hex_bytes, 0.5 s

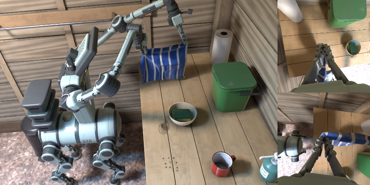R -28 841 1271, 15 87 47, 98 -9 -15, 6. L 203 786 1275, 35 92 -16, 14 -22 -97, 2. Camera 1935, -5 67 74, 100 7 0

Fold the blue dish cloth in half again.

800800800800800800F2F800800800800800800FFF
